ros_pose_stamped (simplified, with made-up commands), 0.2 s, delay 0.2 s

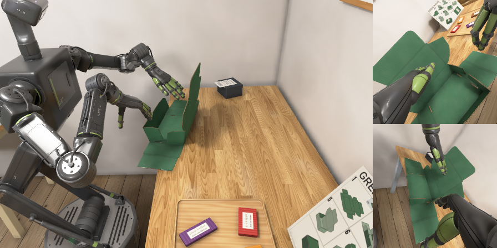R 375 -61 989, 1 1 -100, 80 59 1, 96, tips 15 -11 123, 21 104 125, 4 104 125, -12 104 122, -28 103 103. L 467 149 984, 0 0 -100, -89 46 0, 28, tips 55 -104 74, 26 -140 101, 4 -154 101, -17 -142 102, -40 -123 85. Base. Camera 631 -943 1543, -5 84 -55, 100 3 -5
right_pose: {position: {x: 0.3753, y: -0.0613, z: 0.9892}, orientation: {x: 0.450, y: 0.893, z: 0.006, w: 0.001}}
right_gripper: {position: 0.0960}
right_thumb: {thumb_x: 0.0154, thumb_y: -0.0106, thumb_z: 0.1233}
right_index: {index_x: 0.0207, index_y: 0.1041, index_z: 0.1247}
right_middle: {middle_x: 0.0042, middle_y: 0.1044, middle_z: 0.1252}
right_ring: {ring_x: -0.0122, ring_y: 0.1045, ring_z: 0.1217}
right_little: {little_x: -0.0282, little_y: 0.1029, little_z: 0.1031}
left_pose: {position: {x: 0.4667, y: 0.1490, z: 0.9837}, orientation: {x: -0.519, y: 0.855, z: 0.001, w: 0.002}}
left_gripper: {position: 0.0281}
left_thumb: {thumb_x: 0.0550, thumb_y: -0.1039, thumb_z: 0.0741}
left_index: {index_x: 0.0262, index_y: -0.1404, index_z: 0.1008}
left_middle: {middle_x: 0.0043, middle_y: -0.1536, middle_z: 0.1015}
left_ring: {ring_x: -0.0172, ring_y: -0.1418, ring_z: 0.1015}
left_little: {little_x: -0.0398, little_y: -0.1228, little_z: 0.0853}
base: {forward: 0.0000, left: 0.0000, turn_left: 0.000}

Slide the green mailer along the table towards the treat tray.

right_pose: {position: {x: 0.3755, y: -0.0014, z: 0.9766}, orientation: {x: 0.550, y: 0.834, z: 0.031, w: 0.024}}
right_gripper: {position: 0.0809}
right_thumb: {thumb_x: 0.0148, thumb_y: -0.0029, thumb_z: 0.1246}
right_index: {index_x: 0.0207, index_y: 0.0976, index_z: 0.1255}
right_middle: {middle_x: 0.0042, middle_y: 0.0969, middle_z: 0.1252}
right_ring: {ring_x: -0.0122, ring_y: 0.0965, ring_z: 0.1216}
right_little: {little_x: -0.0282, little_y: 0.0980, little_z: 0.1062}
left_pose: {position: {x: 0.4550, y: 0.2181, z: 0.9738}, orientation: {x: -0.458, y: 0.889, z: 0.001, w: 0.002}}
left_gripper: {position: 0.0282}
left_index: {index_x: 0.0266, index_y: -0.1432, index_z: 0.0971}
left_middle: {middle_x: 0.0043, middle_y: -0.1537, middle_z: 0.1014}
left_ring: {ring_x: -0.0172, ring_y: -0.1449, ring_z: 0.0974}
left_little: {little_x: -0.0403, little_y: -0.1226, little_z: 0.0849}
base: {forward: 0.0001, left: 0.0002, turn_left: 0.000}
